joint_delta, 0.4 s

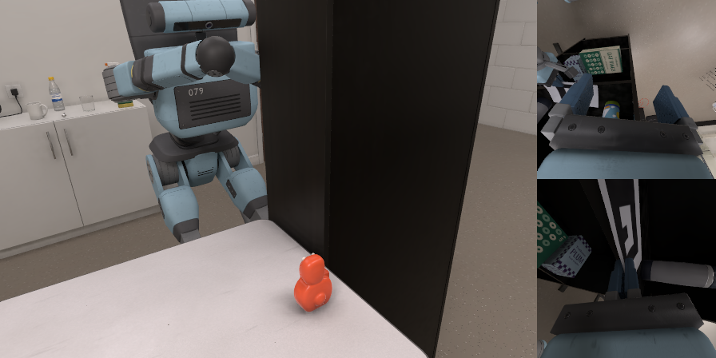R joints 105 -22 -111 87 -135 101 32, 517 220 215, 93 -17 -34, 33 -5 94, 2. L joints 122 80 -91 114 108 -115 23, 420 490 401, 0 0 -100, 27 96 0, 94. Torso joints 216. Camera 1385 -536 542, -79 47 -41, 53 85 -5

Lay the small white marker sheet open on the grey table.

R510545600513599481429498
